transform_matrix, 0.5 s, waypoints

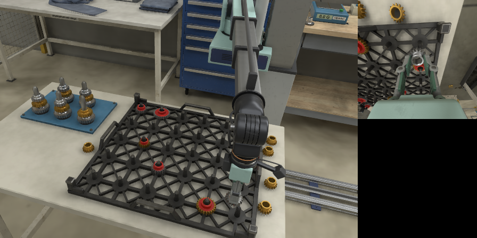R -79 936 97, 0 0 -100, 0 100 0, 30. Base. Camera -51 1482 736, 20 -77 -60, -96 -28 4
matrix: -1.000 0.002 -0.002 -0.079 0.002 1.000 0.002 0.936 0.002 0.002 -1.000 0.097; gripper: 0.030
base: 0.000 0.000 0.000

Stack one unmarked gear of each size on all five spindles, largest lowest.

matrix: -1.000 0.003 -0.003 0.117 0.003 1.000 0.002 0.856 0.003 0.002 -1.000 0.129; gripper: 0.016
